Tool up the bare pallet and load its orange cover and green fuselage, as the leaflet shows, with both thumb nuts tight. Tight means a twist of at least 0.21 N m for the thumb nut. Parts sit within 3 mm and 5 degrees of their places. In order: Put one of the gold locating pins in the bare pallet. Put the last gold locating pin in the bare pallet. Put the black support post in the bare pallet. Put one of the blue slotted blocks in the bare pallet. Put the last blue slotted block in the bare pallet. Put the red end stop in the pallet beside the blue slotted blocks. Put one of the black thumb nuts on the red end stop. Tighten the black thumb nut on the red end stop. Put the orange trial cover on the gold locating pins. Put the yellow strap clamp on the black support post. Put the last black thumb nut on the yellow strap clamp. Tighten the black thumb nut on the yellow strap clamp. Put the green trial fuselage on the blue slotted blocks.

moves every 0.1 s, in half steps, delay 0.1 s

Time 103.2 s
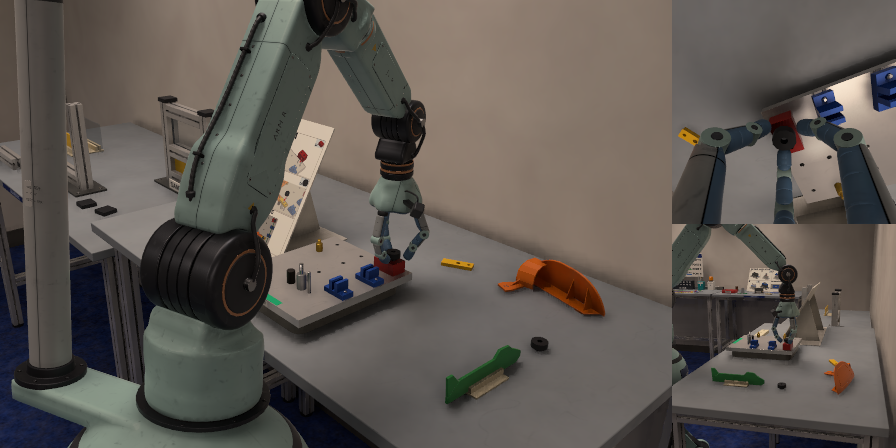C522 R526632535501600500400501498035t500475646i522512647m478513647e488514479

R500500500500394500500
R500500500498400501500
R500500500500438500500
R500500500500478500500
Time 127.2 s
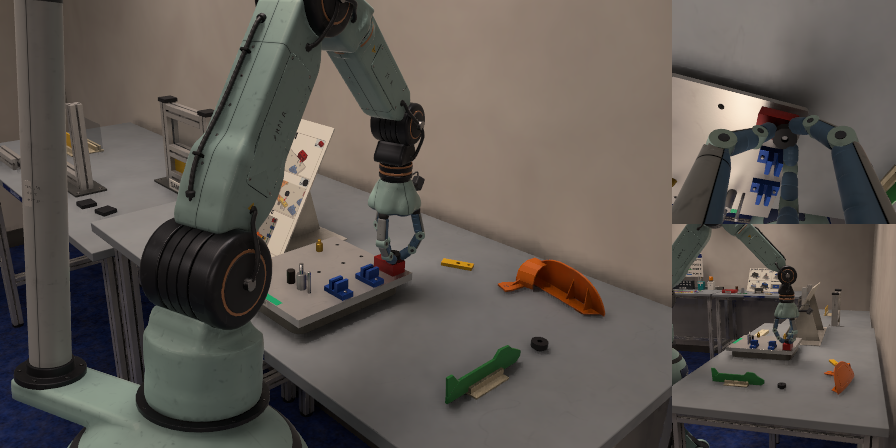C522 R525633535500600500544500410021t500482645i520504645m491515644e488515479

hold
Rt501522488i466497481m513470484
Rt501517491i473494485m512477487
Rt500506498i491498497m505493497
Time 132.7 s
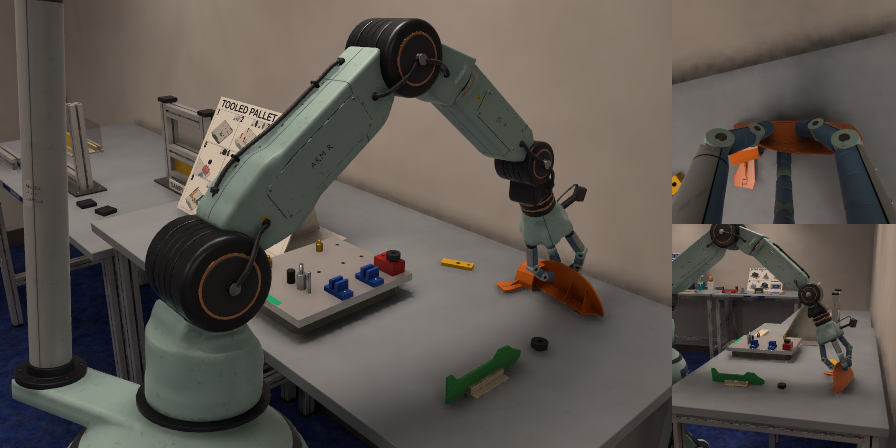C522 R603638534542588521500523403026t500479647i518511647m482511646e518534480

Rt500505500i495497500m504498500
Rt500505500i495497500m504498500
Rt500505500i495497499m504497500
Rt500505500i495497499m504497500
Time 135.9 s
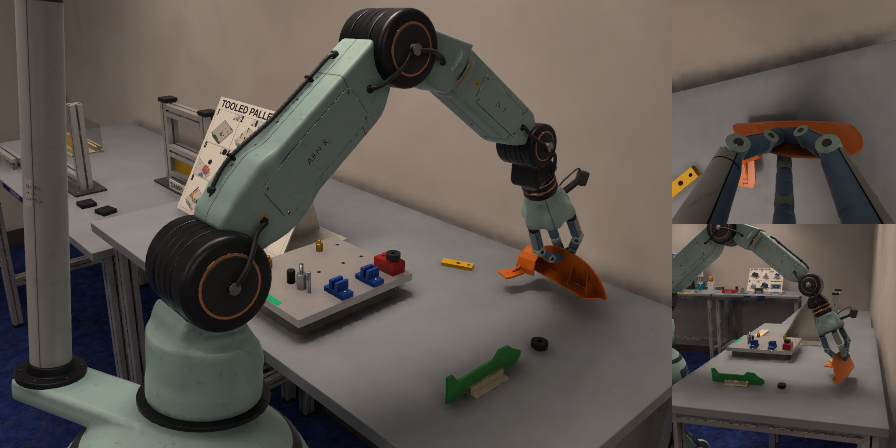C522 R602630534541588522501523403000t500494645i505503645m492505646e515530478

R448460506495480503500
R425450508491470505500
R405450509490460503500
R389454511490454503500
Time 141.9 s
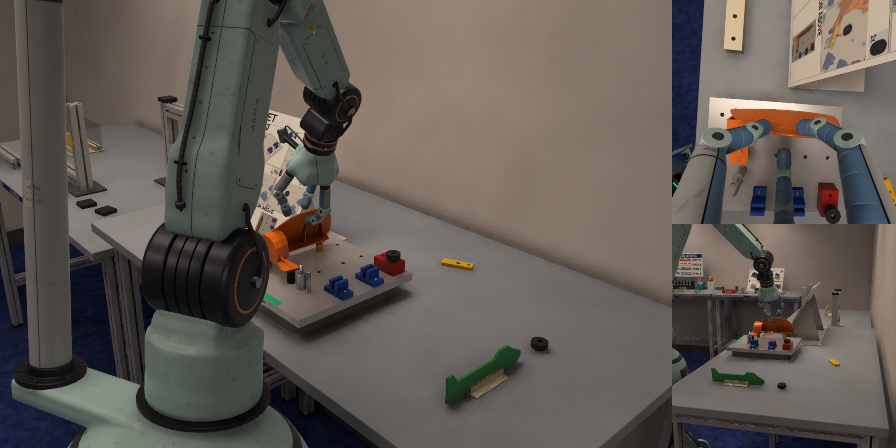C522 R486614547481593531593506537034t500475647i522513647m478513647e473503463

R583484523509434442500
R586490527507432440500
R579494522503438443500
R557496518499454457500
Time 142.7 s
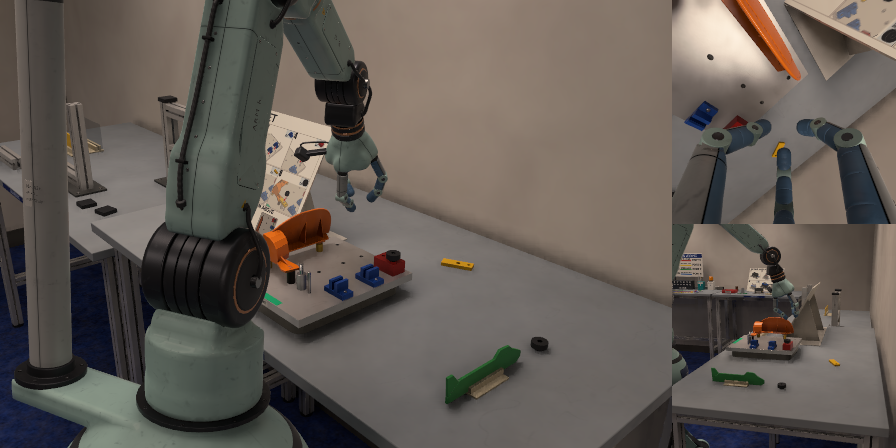C522 R509611553513593533545465582034t500475647i522513647m478513647e474504466

hold
hold
Rt500492502i507504502m493504502
Rt500474505i523513505m477513505
Rt500456503i539522503m462522503
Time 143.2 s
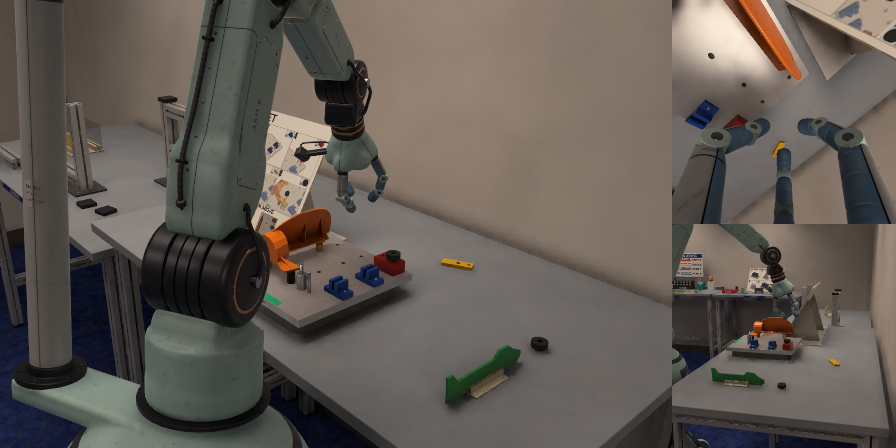C522 R509611553513594533545465582053t500465650i530517649m470517650e474504466

Rt500456498i540523498m462522498
Ri528516494m472516494
Rt500484495i514508495
hold
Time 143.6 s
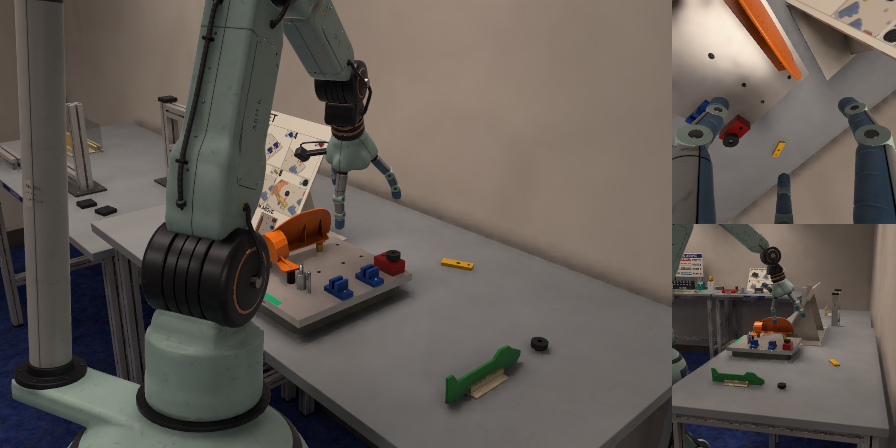C522 R509611553513594533545465582142t500420648i569540647m432539647e474504466

hold
Rt500499500m499501500
R502500501500498500500t500507501i495497500m506497500
R515500502495488497500t500514500i489494500m511494500
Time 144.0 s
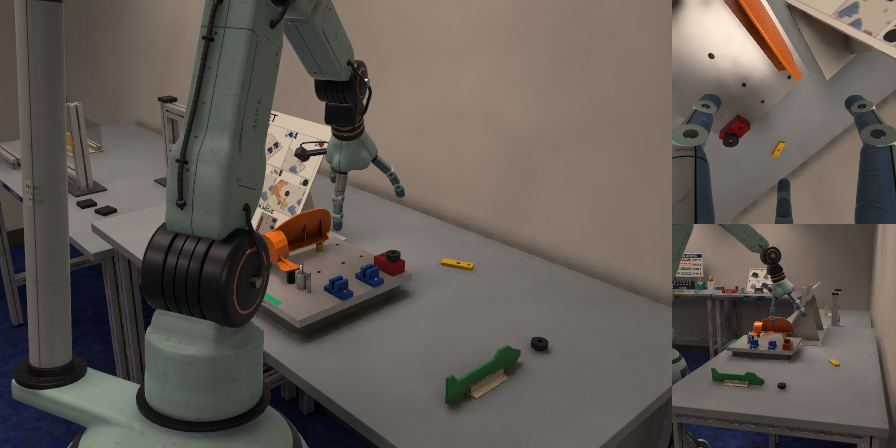C522 R509611553513594533545465582142t500418647i569540647m431540647e474504466

R533500506490474494500t500512500i490494500m510494500
R561508512482454488500t500509500i490495500m509494500
R588518518477432483500t500506500i490494500m510494500
R603532520478420479500t500505500i490494500m510494500
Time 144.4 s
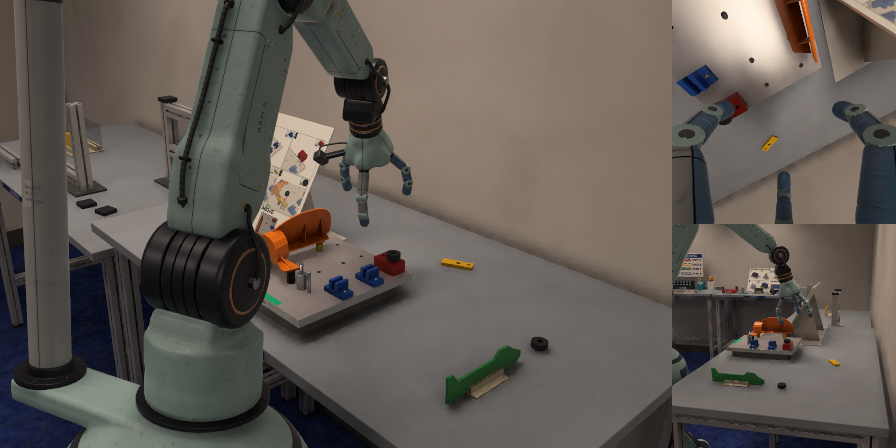C522 R521613556511596525511474596114t500433647i555532647m444532647e481509473

R609544520482414478500t500505500i490494500m510495500
R611556520482412480500t500507500i490494500m510494500
R611564520483412482500t500508500i490494500m510494500
R607572521480414489500t500509499i490494497m510494497
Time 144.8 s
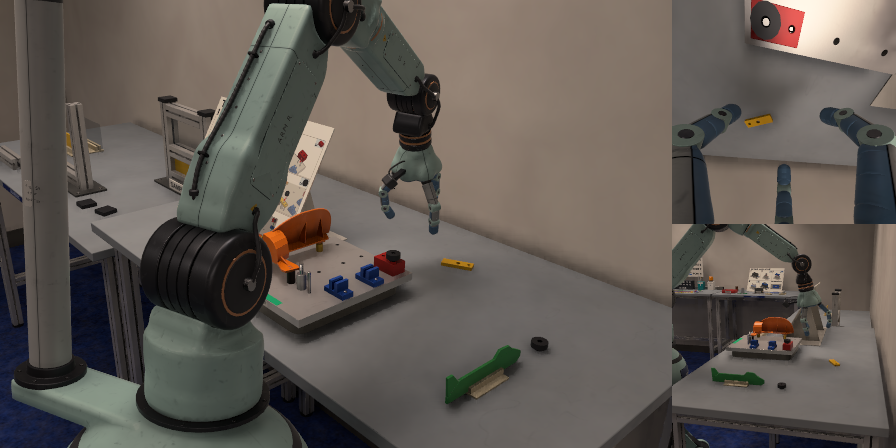C522 R545624560510598518447490584090t500441647i543525647m457525647e495522486

R598576519476420496500t500509500i490494493m510494493
R583574517476432502500t500509500i490494489m510494489
R566566513479446506500t500508500i489494489m511494489
R541550508485464506500t500512494i496498494m504498494
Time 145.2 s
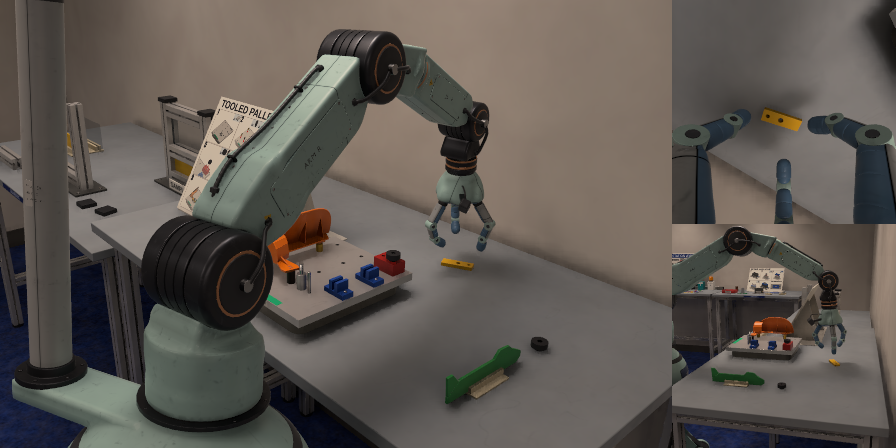C522 R563640563502600504412500547061t500453647i529517636m471517636e511546498

R522532504491482505500t500512490i497498497m503498497
R509514502t500512488i497499499m503498499
Rt500510493i500501500m500501500
R500500500t500504500i494497497m506497497
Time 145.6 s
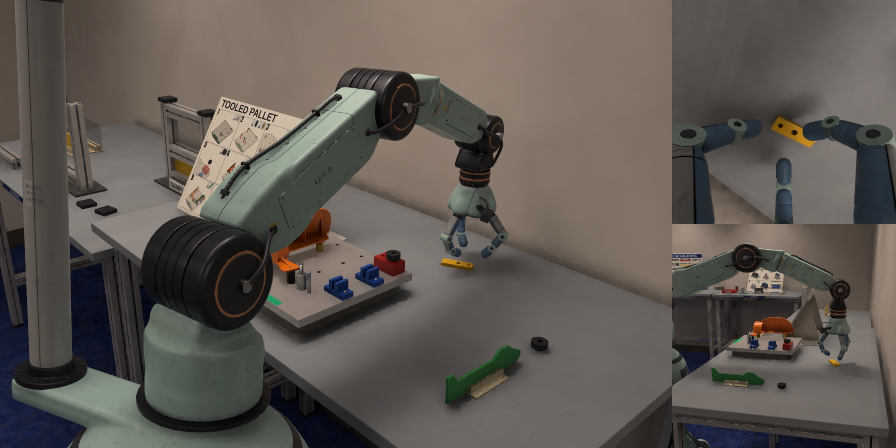C522 R566644563500600500408500540045t500468635i526515633m474515633e514554500

Rt500497501i499499499m501499499
Rt500500498
Rt500503496
Rt500502498i497498499m503498499
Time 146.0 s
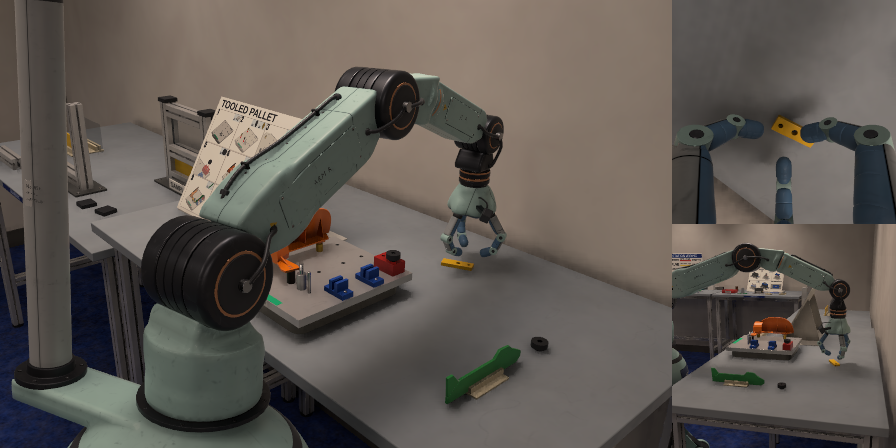C522 R566644563500600500408500540042t500469634i524514632m475514632e514554500

Rt500506497i489494495m511494495
Rt500501500i501500501m499501501
R498506501i504502502
R498512501500498500500
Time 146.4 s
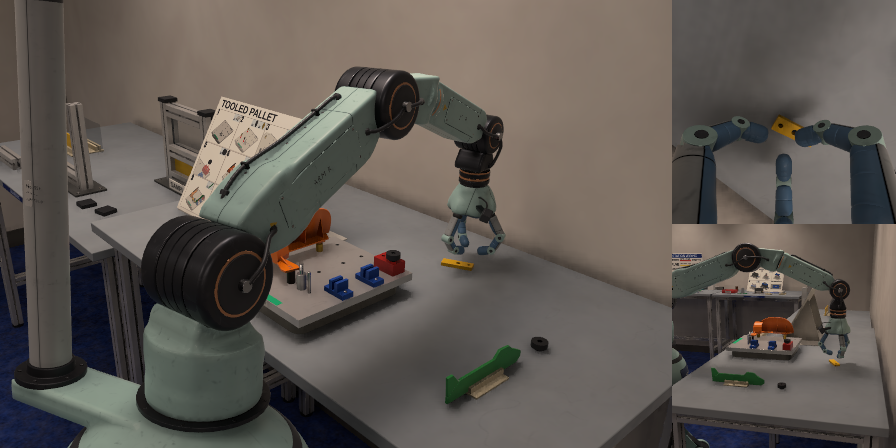C522 R566645563500600500408500540039t500472633i523513632m477513632e514554500

R498524501
R499532502500498500500
R498534501
R498530501
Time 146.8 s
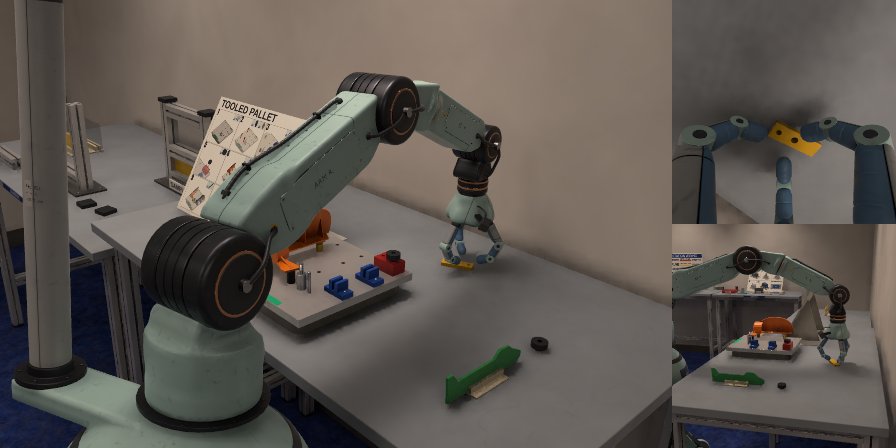C522 R566651564500600500408500539041t500471633i524514633m475514633e515557501

R500522500
R500514500
R500506500
R500506500
hold
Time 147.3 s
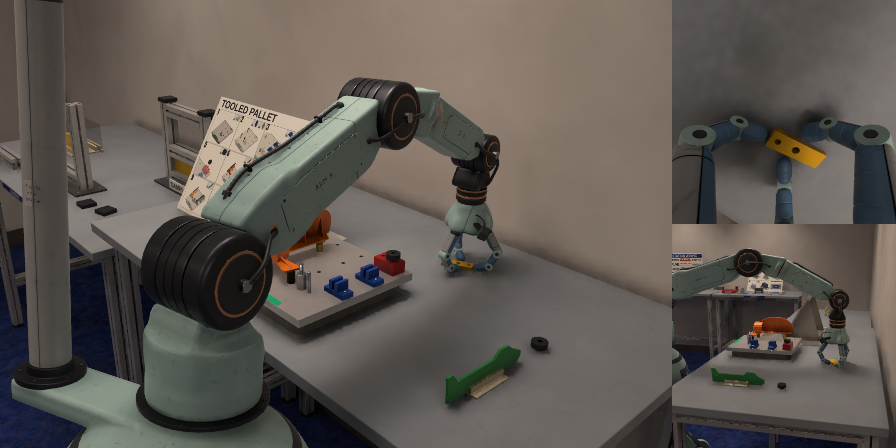C522 R566653564500600500408500539041t500471633i525514632m475514632e515558501

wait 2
R500504500t500507500i496498500m504498500
R500502500
Ri496498500m504498500
Rt500498500i496498500m504498500
Ri496498500m504498500
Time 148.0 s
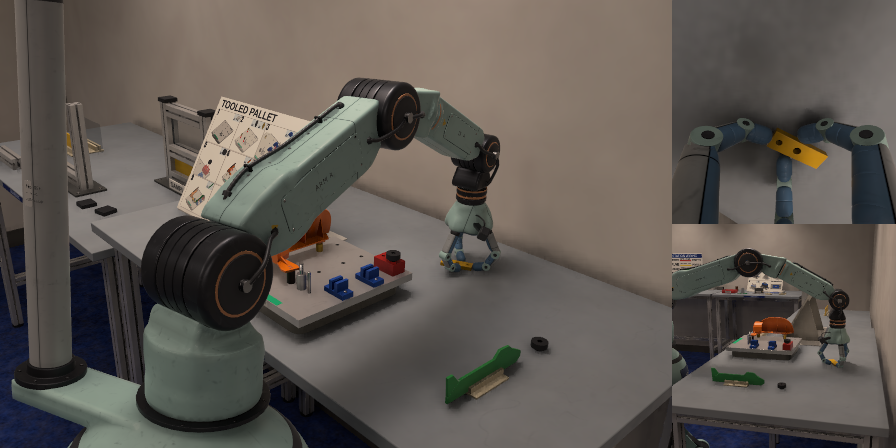C522 R566654564500600500408500539030t500477632i520512632m480512632e515558501

Ri496498500m504498500
Ri496498500m504498500
Rt500501500i499500500m500499500
Rt500503499i497498498m503498498
Rt500505498i494497496m506497496
Rt500505498i493497496m507497496
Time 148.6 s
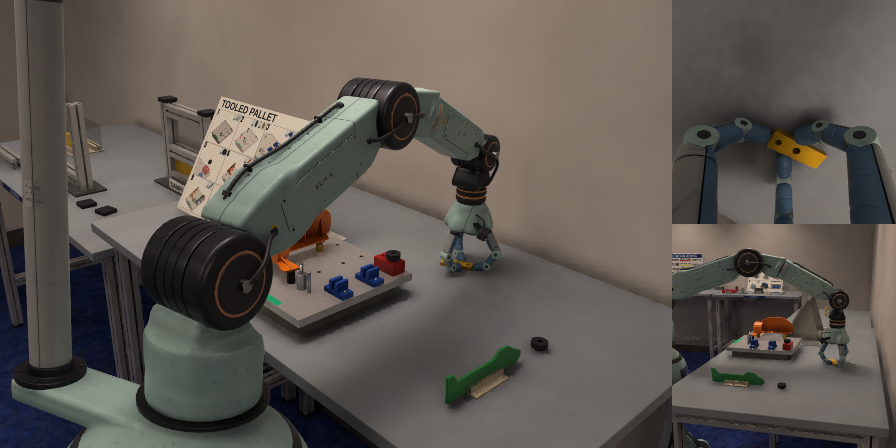C522 R566654564500600500408500539026t500477632i518509632m482510632e515558501

hold
R500498500
R500492500
R500482500
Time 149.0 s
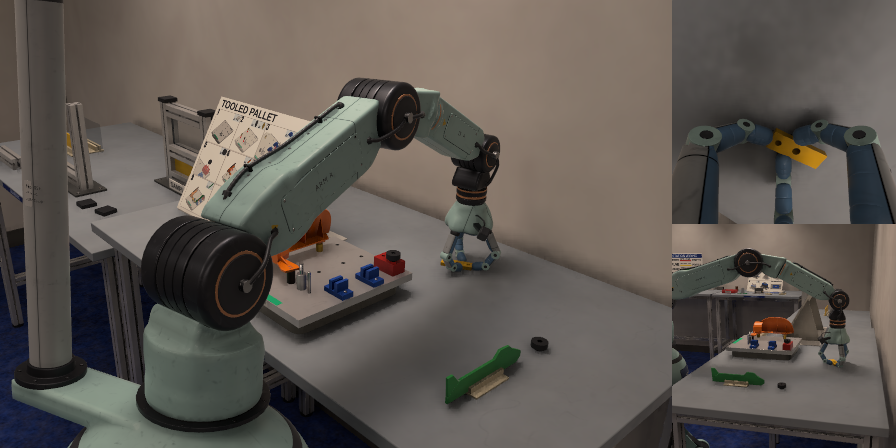C522 R566653564500600500408500539025t500478631i518509632m482510632e515558501

R500472500
R500468500t500502499
R500470500
R500482500
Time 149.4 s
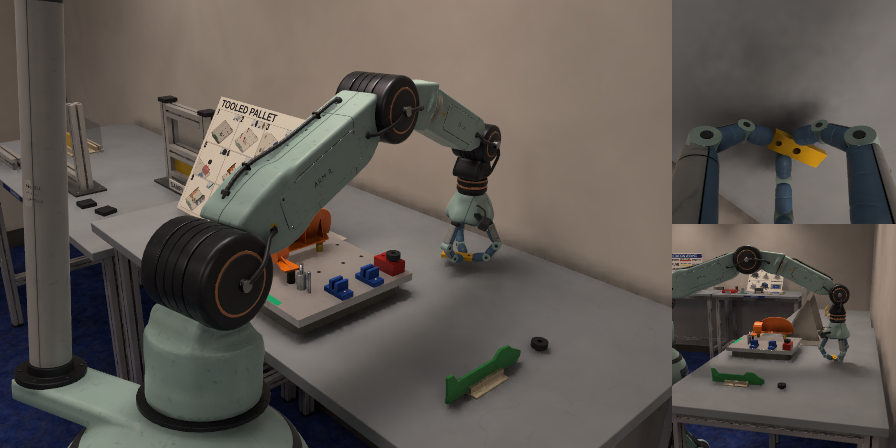C522 R566647564500600500408500539025t500478631i518509632m482510632e514555500

hold
hold
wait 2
R492486494503502497500
R482470488509502494500m507498496
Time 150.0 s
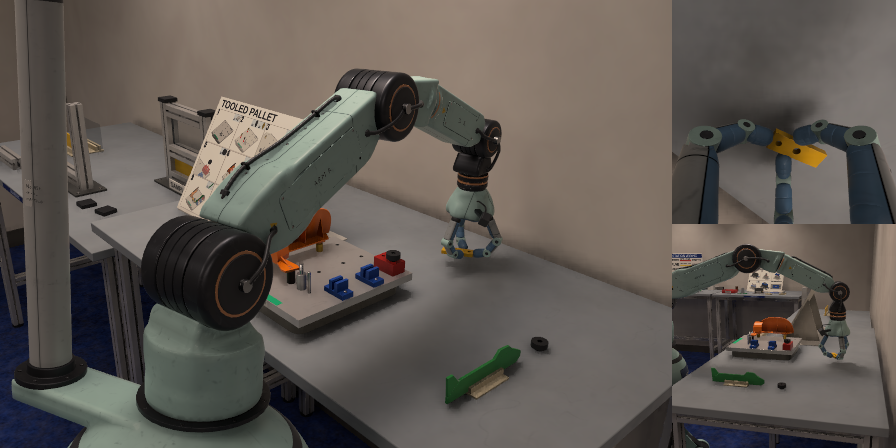C522 R566646564500600500408500539025t500478631i518509632m482510632e513552500

R465450478518506489500i492498495
R445438465525510485500
R425432452528512482500
R410436443527514484500
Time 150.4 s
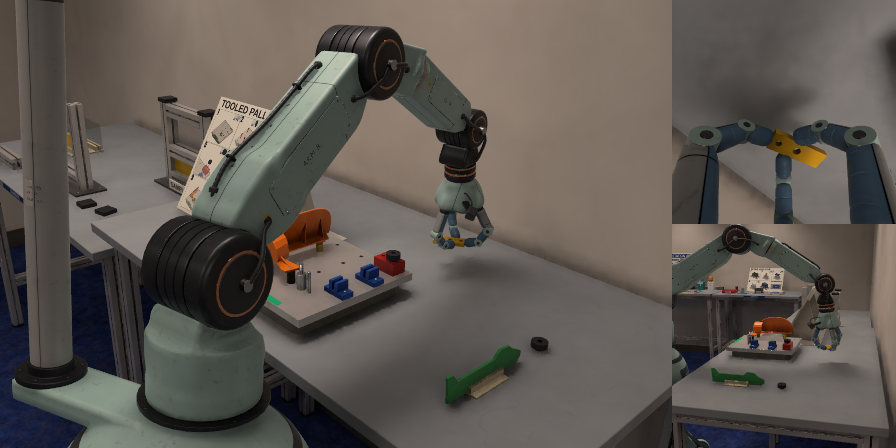C522 R557635558511598515410503544025t500479631i517510632m482510632e501527488

R402444437524514489500
R400452436521514494500
R400462436517516502500
R400468436510516508500
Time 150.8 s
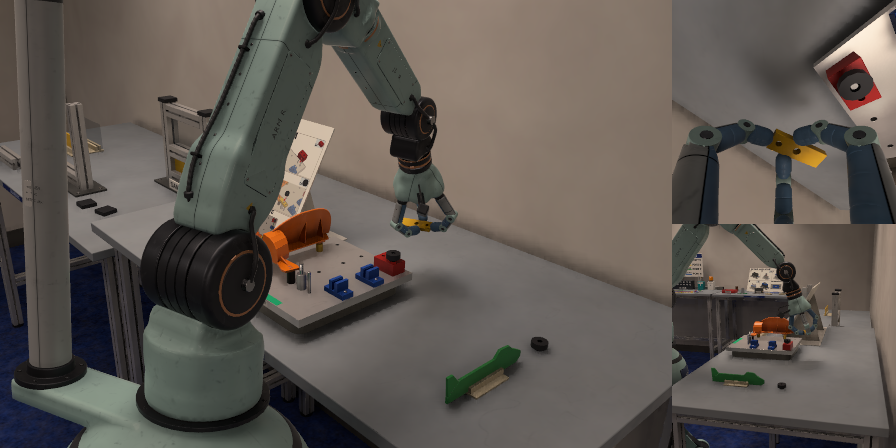C522 R536623545521593531416501554025t500479631i518510632m482510632e483508470

R397472434501516512500
R395478435494516516500
R396488437485516523500t500501500m508499496
R398498438476516525500
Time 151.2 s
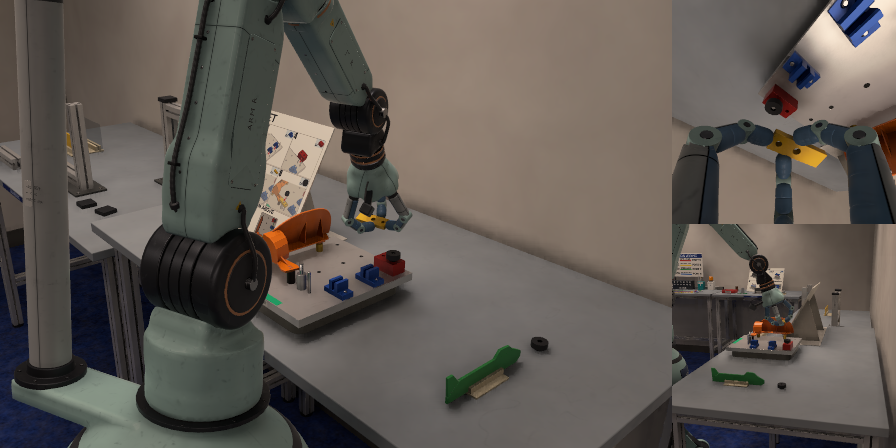C522 R511617530515595528425492565025t500479631i518510632m482510632e471500455

R399512440468516527500
R406524444467514525500
R423536454474512519500
R446544469481508513500
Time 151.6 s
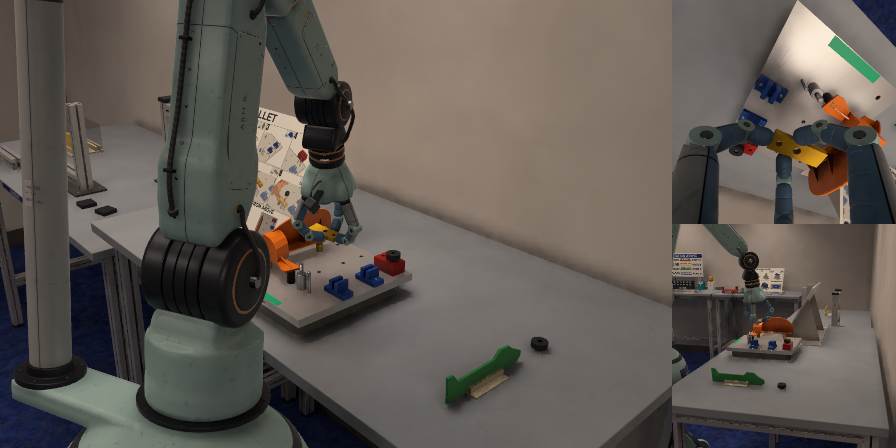C522 R492621519503599510433494574025t500478631i518510632m482510632e469500453

R468538482488504509500
R488524493495502505500
R497512497
Ri491499495
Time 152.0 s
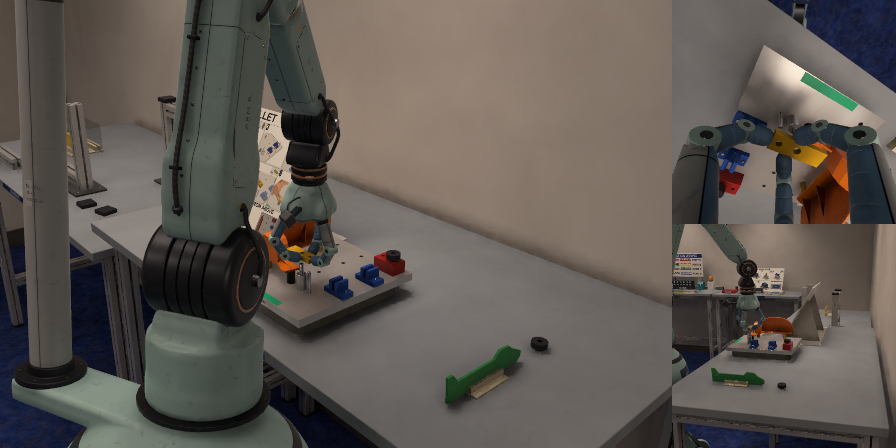C522 R486628515498600503436496576025t500478631i518510632m482510632e470501457

R500502500
hold
hold
hold
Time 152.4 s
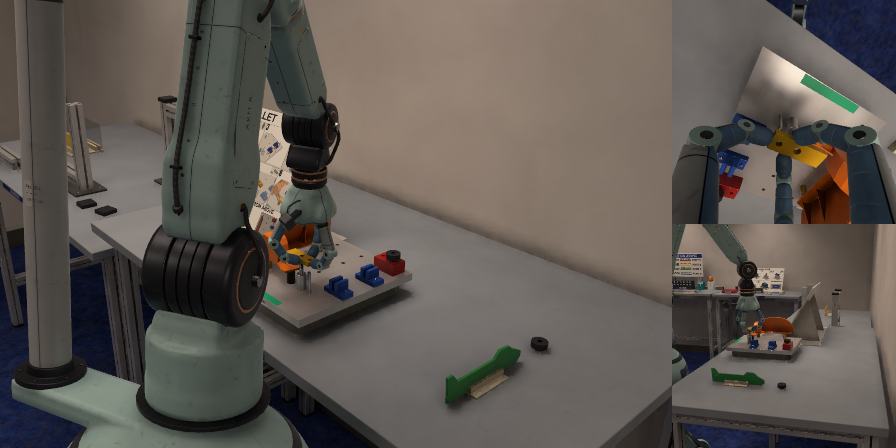C522 R486628515497600503436496576025t500479631i517510632m482510632e470501458

R500500500
R500504500502500499500
R498508501
R498510501
R500512500
R500514500
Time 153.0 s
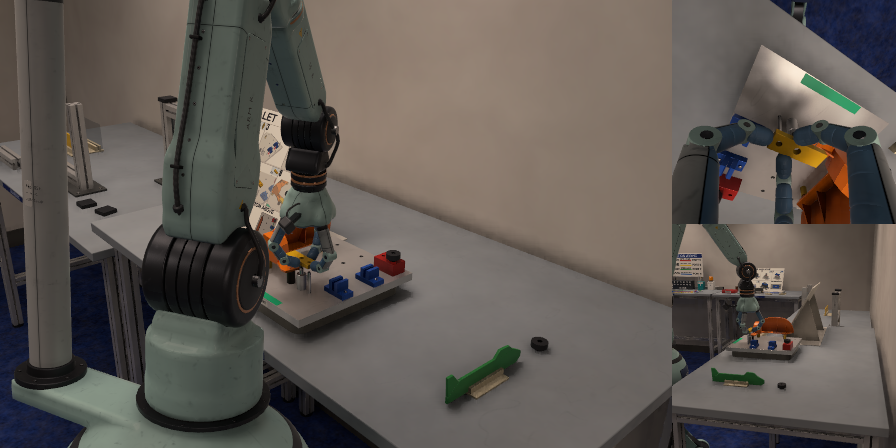C522 R486630515498600504435495576025t500479631i517510632m482510632e471501459

R500516500
R500518500
R500516500
R500514500
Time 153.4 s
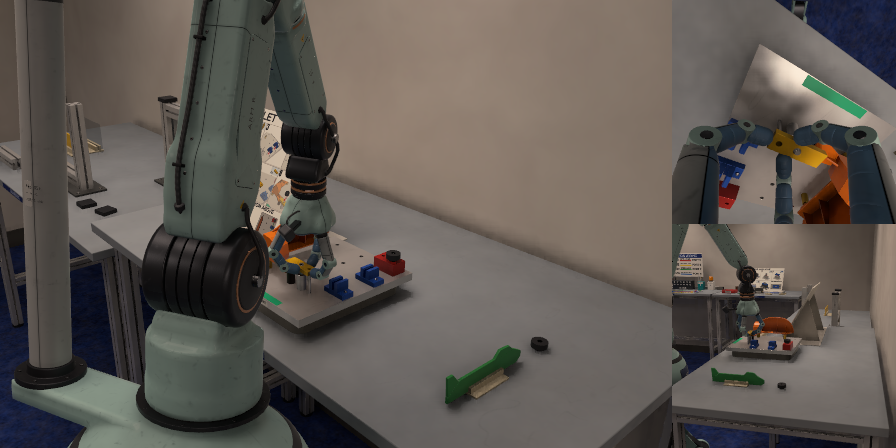C522 R486634515497600504436495576024t500479631i517510631m483510632e472502462

R500508500m509498495
hold
R500500500i493499497
hold
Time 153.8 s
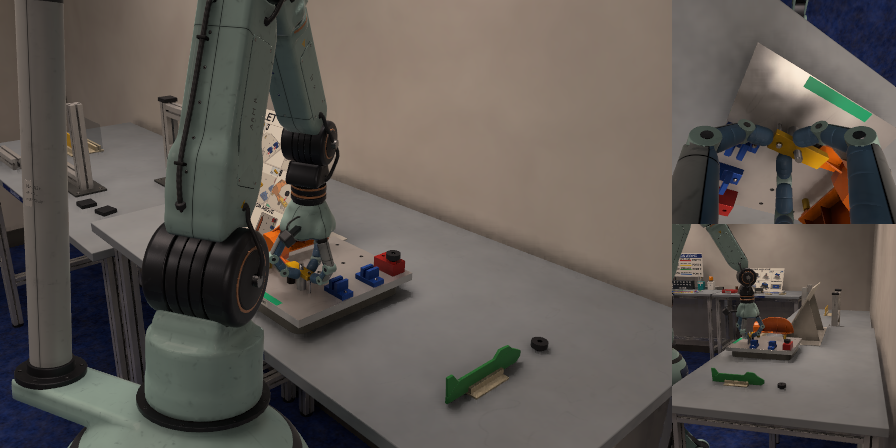C522 R486635515498600504436495576024t500479631i517510631m483510632e472503463

hold
Rt500501500i496499499m504499498
Rt500500499i499500500m501500500
Rt500498500i502501500m498501500
Rt500495500i503502499m496502500
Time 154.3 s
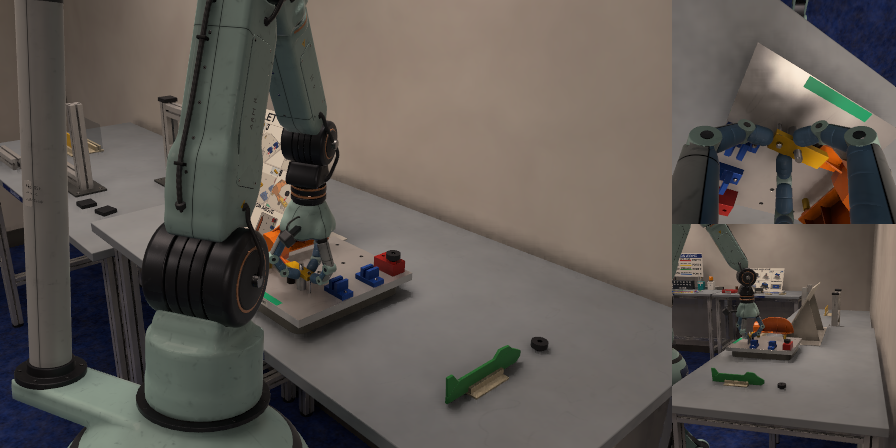C522 R486635515498600504436495576025t500478631i517510632m482510632e472503463

Rt500493501i506504500m494504500
Rt500495501i506504501m494503501
hold
Ri502501501
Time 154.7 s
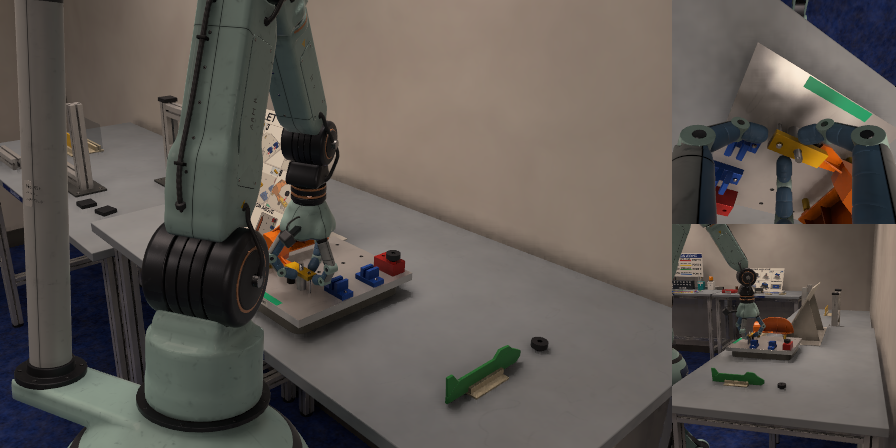C522 R486635515498600504436495576039t500472632i523514632m476514632e472503463

hold
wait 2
R500494500
R502486499
R510470497502502499500
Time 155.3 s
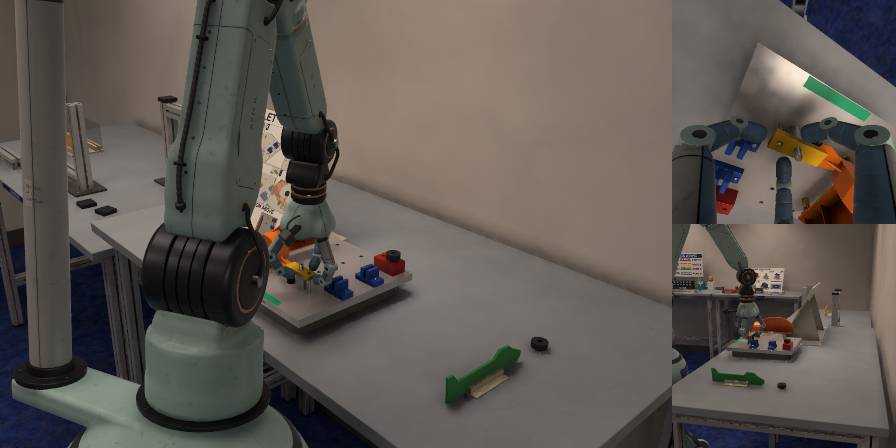C522 R486634515498600504436495576041t500471632i524514632m475514633e472502462

R523454494503504497500
R544446486505508495500
R567448480506514492500
R588460474510520489500
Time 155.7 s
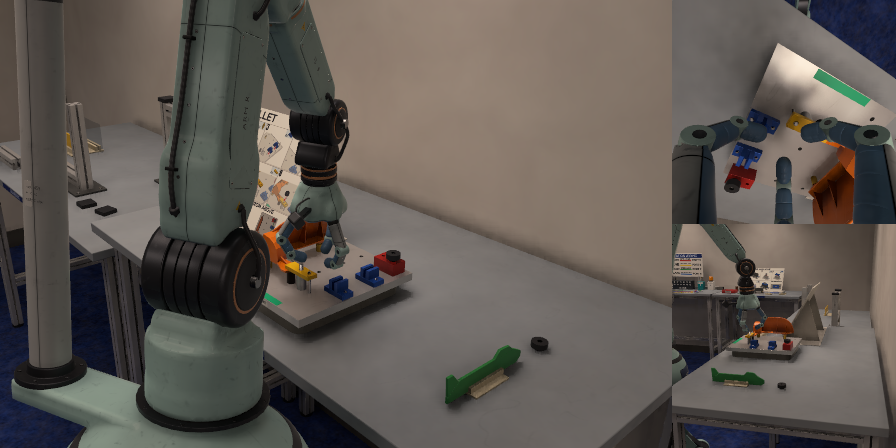C522 R495623512501600508440494580041t500471632i524514632m475514633e469499452

R600476471511522487500
R596498472510522489500
R584514475510518489500
R558520484506512492500
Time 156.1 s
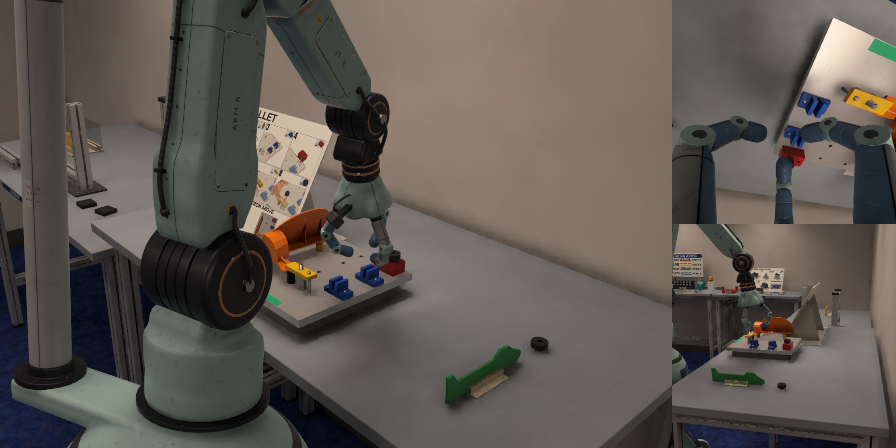C522 R517622506511598516453491588041t500471632i524514632m475514633e469499450

R534520489503508495500
R515512496
hold
hold
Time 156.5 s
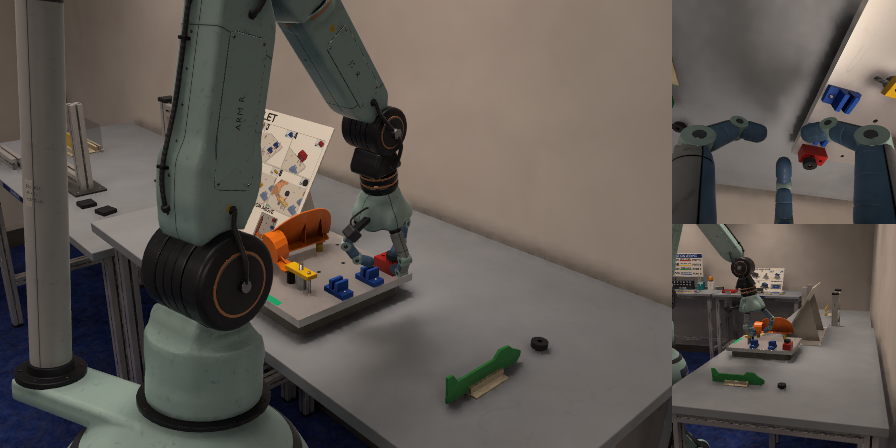C522 R520624505513598516455491589041t500471632i524514632m475514633e471500451

hold
Rt500498502i502501502m498501502
Rt500488510i512507510m489507510
Rt500468515i529516515m472517515
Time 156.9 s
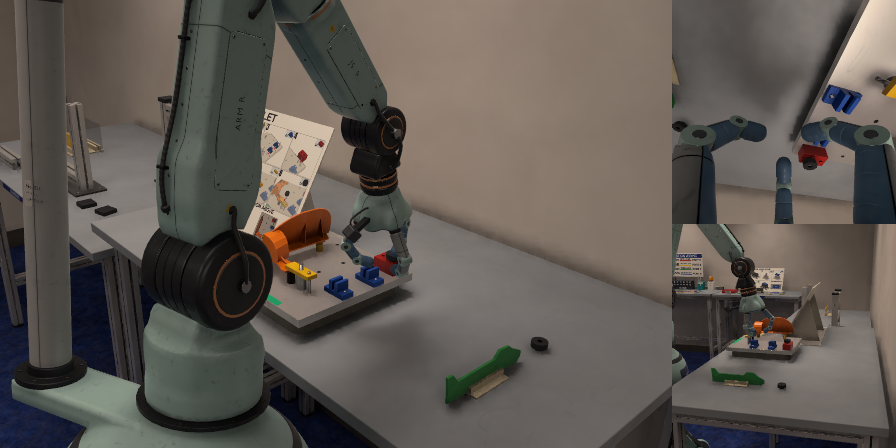C522 R520624505513598516455491589049t500467636i528516636m472516636e471500452

Rt500457512i538522512m463522512
Rt500461504i533519504m467519504
Ri520512498m480511498
Rt500491498m491505498
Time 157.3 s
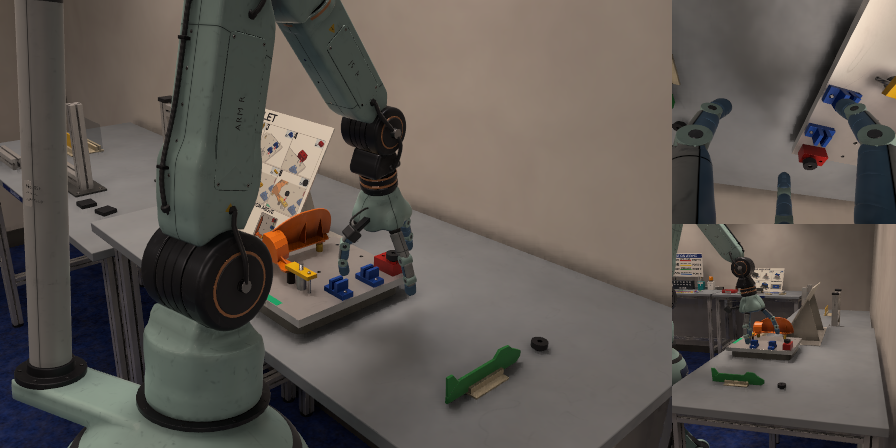C522 R520624505513598516455491589141t500420648i568539648m432539648e471500452

Ri503502499
hold
R506498498502502499500t500512500i489494500m510494500
R515492496502504499500t500513500i489494500
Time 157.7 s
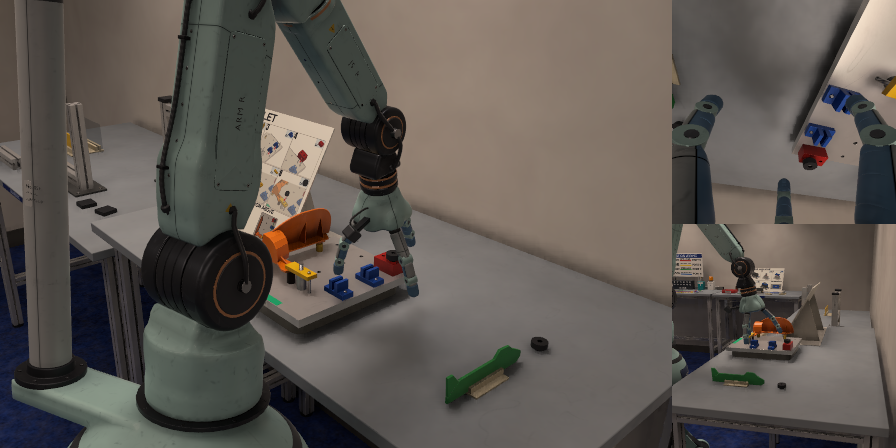C522 R520624505513598516456491589142t500421647i568540647m432539647e471500451

R534488489501508498500t500511499i491494499m509495499
R559486482501512498500t500506499i491494499m508495499
R583490476503516495500t500505500i490494500m509495500
R598498473504520493500t500505500i489494500m510494500
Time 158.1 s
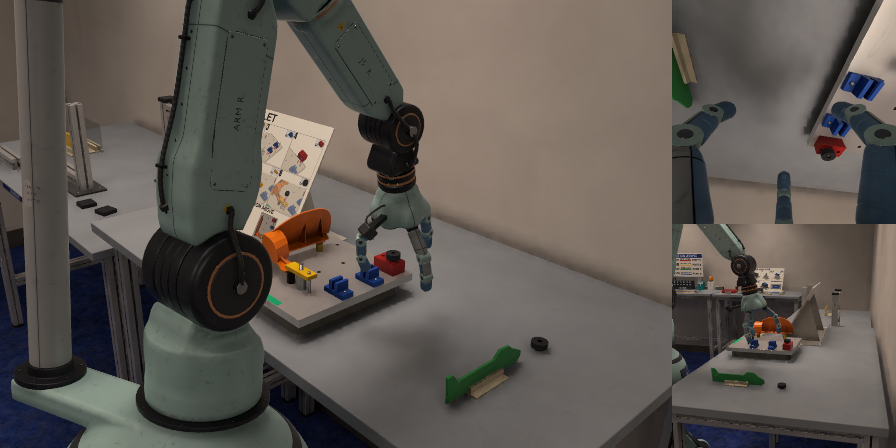C522 R533621501516597517463490593112t500434647i554531646m445532647e474500452

R604508472504524493500t500506500i489494500m510494500
R606516471501524496500t500507500i489494500m510494500
R608522471498522501500t500508500i489494500m510494500
R608528471497522505500t500508500i489494500m510494500
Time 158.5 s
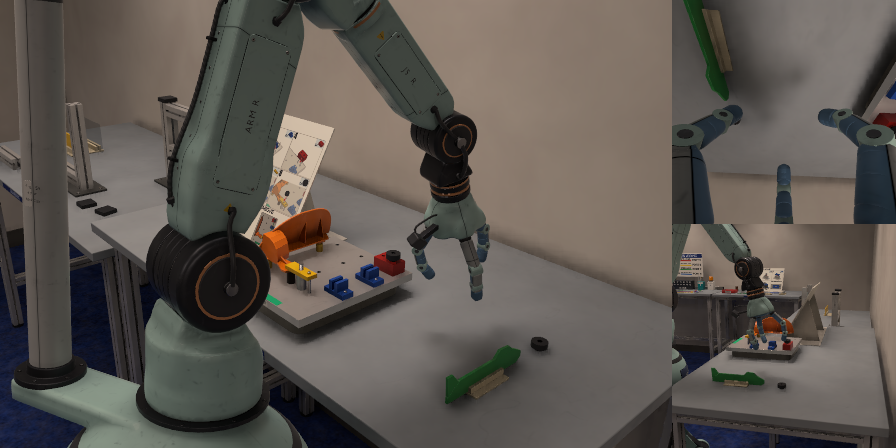C522 R555624495521597515479490597087t500443647i541524646m457525647e486504457

R604536472493522512500t500509500i490494500m510494500
R598544473489522520500t500509500i490494500m511494500
R589548476487520522500t500511500i490494500m511494500
R571548481487514520500t500512500i496498500m509495500
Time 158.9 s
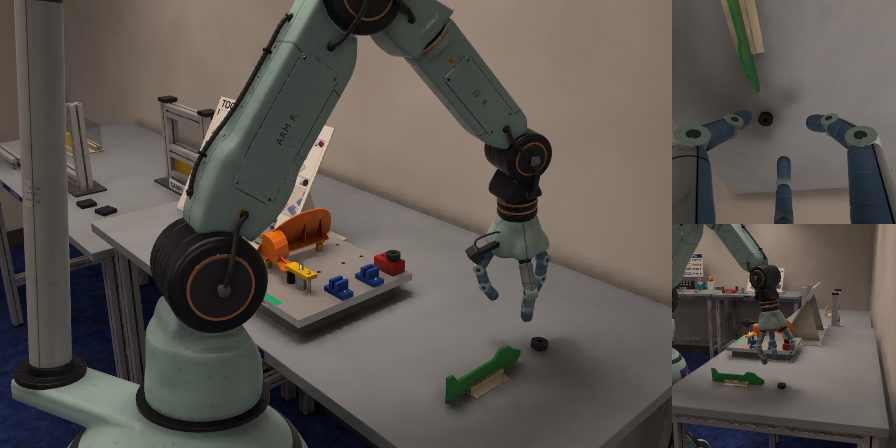C522 R578634489507600505498496600057t500457647i528516646m471517647e508516462

R548540487490510515500t500512500i496498500m505497500
R525528493494506510500t500512500m503498500
R510516497497502505500t500503499i494497499m506497498
Rt500509497i485491495m515491494
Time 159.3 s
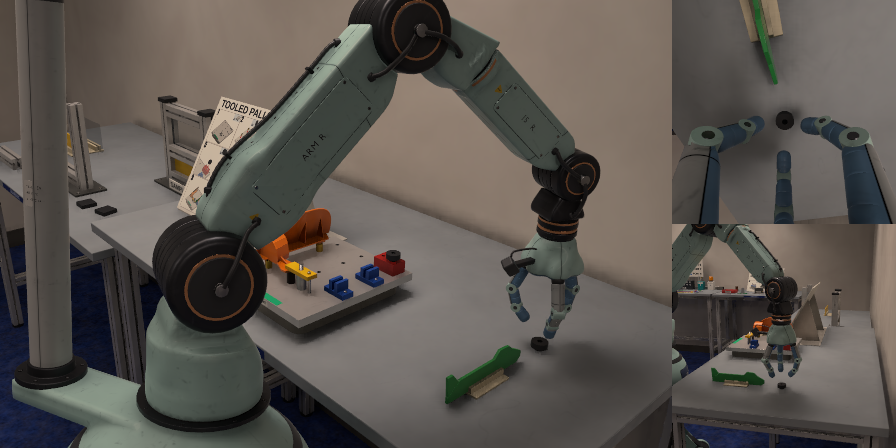C522 R583639487500600500501500600043t500468647i525515646m475514646e518524464

Rt500504499i496497499m505497499
Rt500511497i491495496m509495496
Rt500499502i508505503m491505503
Ri508505503
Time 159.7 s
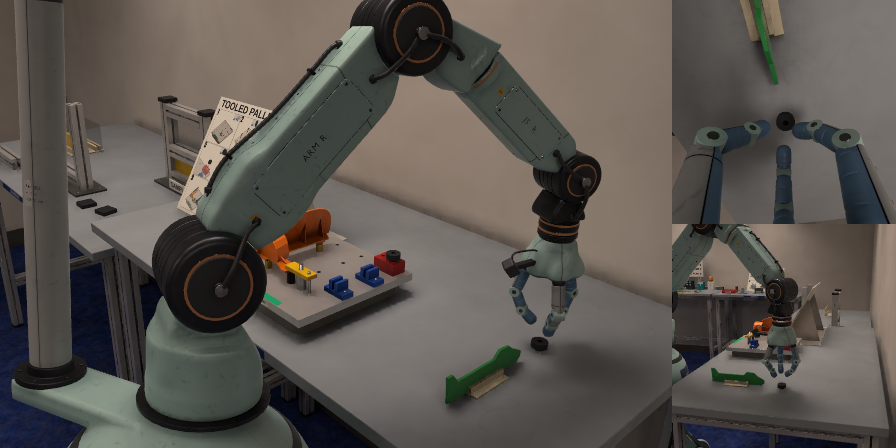C522 R583639487500600500501500600030t500474645i519511645m481511644e518524464

hold
hold
hold
R500506500
R498514501
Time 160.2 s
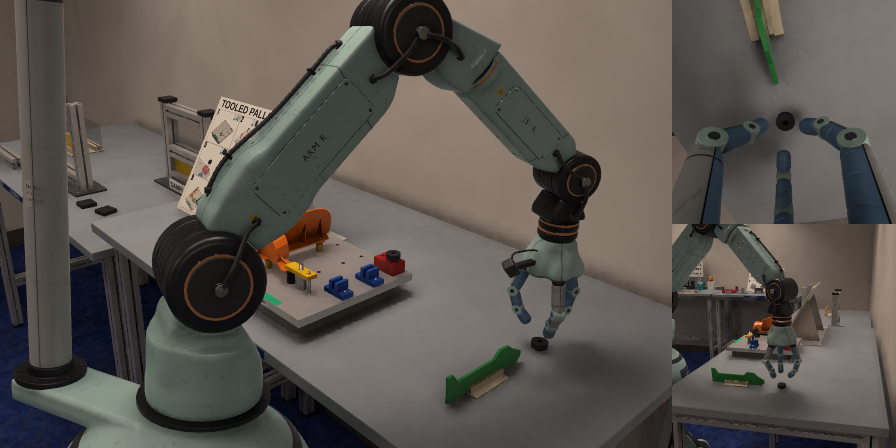C522 R583640487500600500501500600041t500471647i525514647m475514646e518524464

R499524502
R499530502
R498532501
R499530498
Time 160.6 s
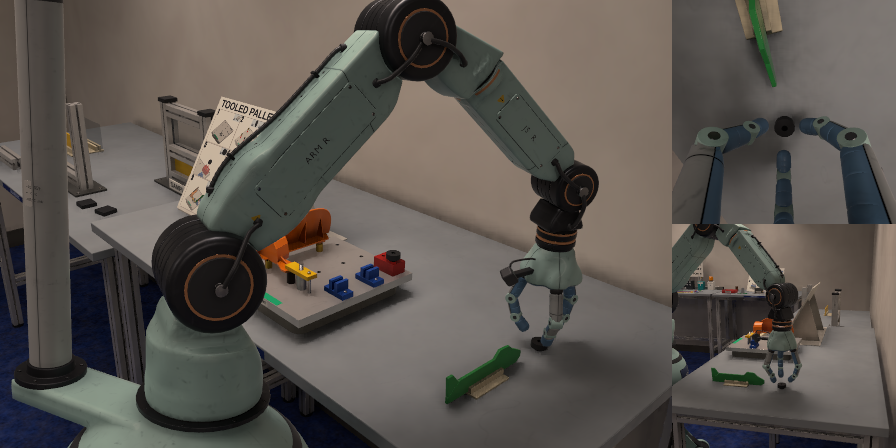C522 R583646487500600500501500600041t500471647i525514647m475514646e520527466

R500524500
R500516500
hold
R500502500
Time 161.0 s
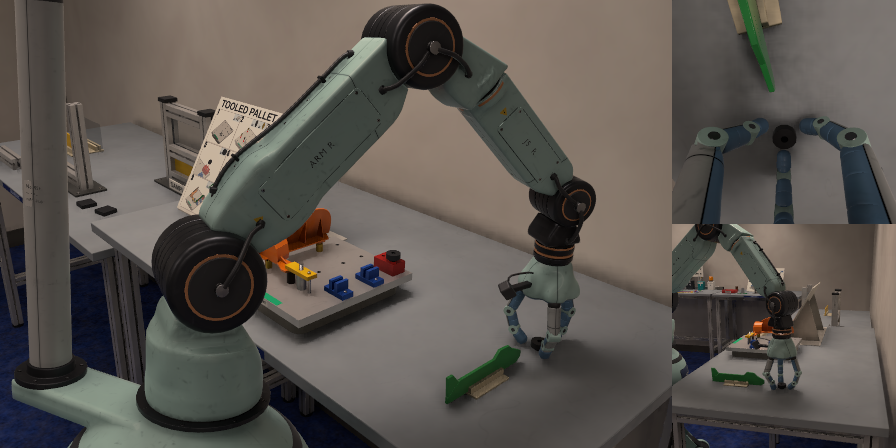C522 R583649487500600500501500600041t500471647i525514647m475514646e522529466

hold
R500500500
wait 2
Rt500505500i496497500m504498500
hold
Rt500505500i495497500m504498500
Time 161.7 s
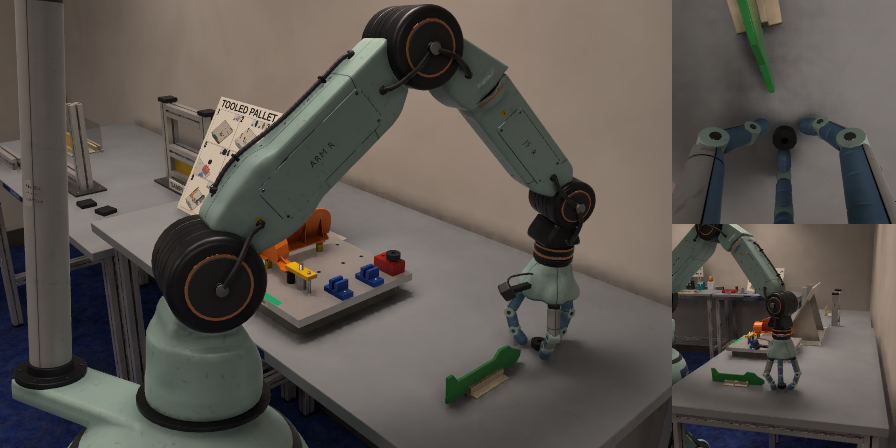C522 R583650487500600500501500600034t500476647i522512647m478513646e522529466

Rt500505500i495497500m504498500
Rt500505500i495497500m504498500
Rt500505500i495497500m504498500
Rt500505500i495497500m504498500
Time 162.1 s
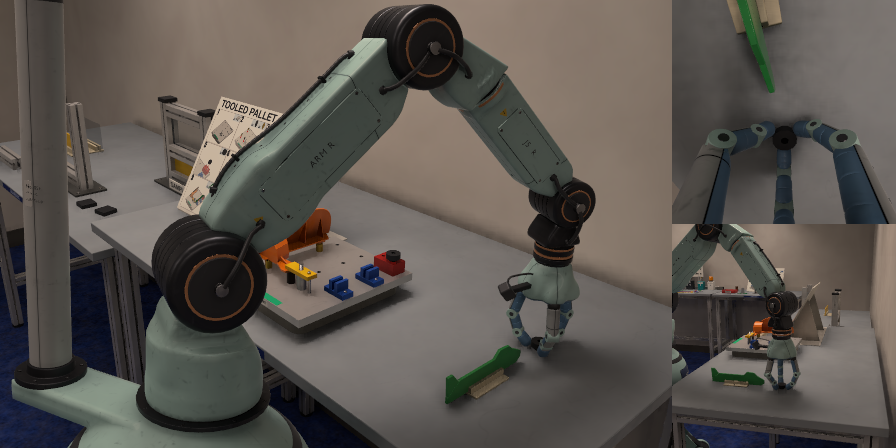C522 R583649487500600500501500600024t500481647i517510647m482511647e522529466

Rt500501499i498499499m501500500
Rt500509496i488493494m510494495
Rt500517491i479488487m520488488
Rt500522488i473485481m526485482
Rt500520489i474486482m526485483
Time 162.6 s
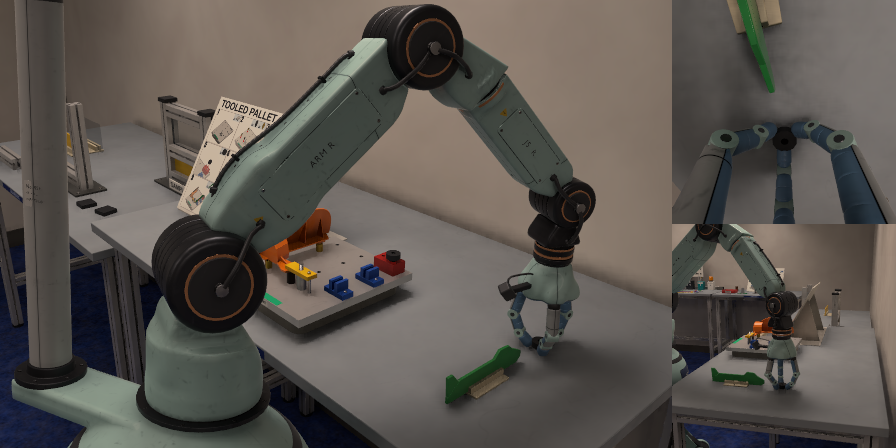C522 R583650487500600500501500600020t500483646i515508646m483510646e522529466

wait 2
Ri475487483
hold
R500498500
R500496500
R500488500
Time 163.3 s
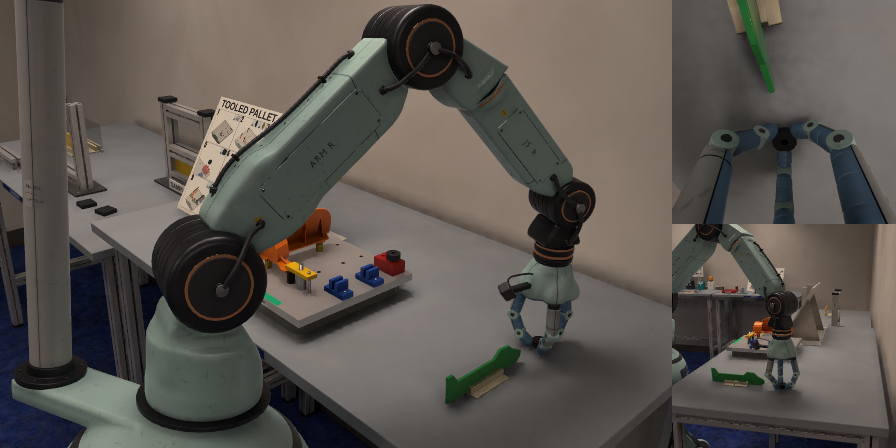C522 R583649487500600500501500600020t500483646i515508646m483510646e522529466

R500476500i474488483
R500470500
R500470500
R500478500
